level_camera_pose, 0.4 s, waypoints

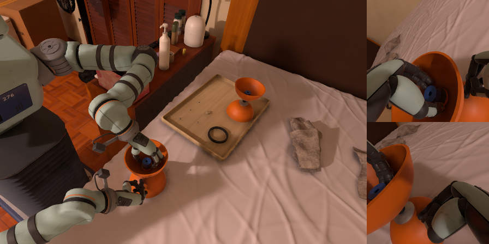R -75 638 315, 21 46 87, 86 33 -38, 0, tips 18 37 67, 15 36 103, 5 37 62. L -60 570 348, 0 100 0, -98 0 20, 34, tips 12 -16 104, 18 -62 105, 4 -63 105. Base. Camera 687, 7 74 67, 100 -9 0
R481659329521546587586533462000t500500500i500500500m500500500 L485643337500600500402500520034t500500500i500500500m500500500 B500500500

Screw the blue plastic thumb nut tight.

R481660329521546586586533461000t501501501i499506502 L485642337500600500402500520026t501492499i500505499m500504499
